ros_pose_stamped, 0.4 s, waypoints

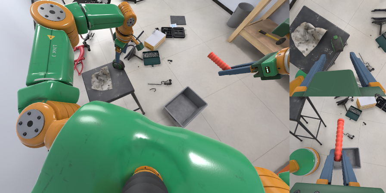R 420 -202 880, 31 38 -87, 78 -63 -1, 17. L 445 274 775, 4 34 -94, 99 -11 0, 66. Head 19 69. Camera 106 18 1194, 34 12 -93, 33 -95 0
right_pose: {position: {x: 0.4202, y: -0.2021, z: 0.8804}, orientation: {x: -0.874, y: -0.415, z: -0.228, w: 0.111}}
right_gripper: {position: 0.0170}
left_pose: {position: {x: 0.4452, y: 0.2742, z: 0.7754}, orientation: {x: -0.734, y: -0.656, z: -0.129, w: 0.117}}
left_gripper: {position: 0.0658}
head: {pan: 0.332, tilt: 1.199}

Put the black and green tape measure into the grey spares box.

right_pose: {position: {x: 0.4202, y: -0.2019, z: 0.8804}, orientation: {x: -0.873, y: -0.415, z: -0.228, w: 0.112}}
right_gripper: {position: 0.0004}
left_pose: {position: {x: 0.4509, y: 0.2728, z: 0.7707}, orientation: {x: -0.673, y: -0.719, z: -0.123, w: 0.127}}
